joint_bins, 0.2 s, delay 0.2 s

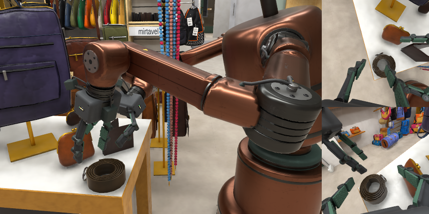R joints 89 10 -60 71 -134 36 21, 688 379 698, 43 77 -47, 88 -48 0, 138. L joints 37 81 -6 110 85 -83 2, 682 461 710, 30 -17 -94, -50 -86 -1, 68. Torso joints 115. Camera 422 1012 1048, 11 -93 -35, -99 -12 -1

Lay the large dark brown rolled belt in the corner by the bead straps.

125 151 111 132 154 83 110 255 119 132 138 129 133 128 125 126 128
